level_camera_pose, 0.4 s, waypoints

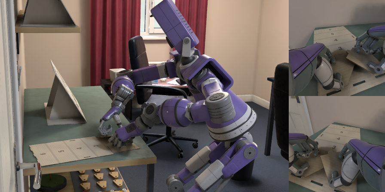R -126 619 1671, 23 87 -44, -89 0 -46, 26, tips 16 18 106, 16 75 108, 6 44 75, -10 40 66. L -87 633 1601, -22 87 44, 89 0 45, 18, tips 17 -24 106, 17 -70 108, 6 -44 74, -10 -41 66. Base. Camera 1460, 1 25 97, 100 -3 0
R469655668523587456411500454026t500500500i500500500m500500500r500500500 L478658650478587544589500545018t500500500i500500500m500500500r500500500 B500500500

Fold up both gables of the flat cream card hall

R469658667i500500501 L478659650478587545590500544018t498499501i499500500m500500499
